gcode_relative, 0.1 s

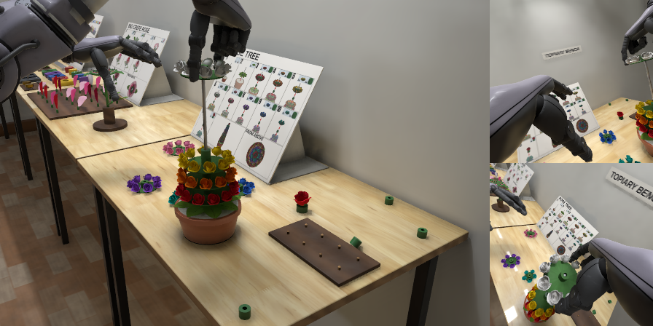R 493 -158 319, -10 13 -99, 87 50 -2, 53, tips 14 1 125, 25 92 126, 5 45 65, -12 42 57, -28 39 52. L 463 115 257, 45 -49 -75, -82 11 -56, 96, tips 15 12 123, 26 -105 124, 5 -106 125, -16 -106 122, -40 -102 103. Base. Camera 123 -820 468, 51 77 -39, 83 -56 0

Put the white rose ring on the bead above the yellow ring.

T1 G91 G1 X0.5 Y-0.1 Z-3.6 A0.0 B0.0 C0.0 S37.1
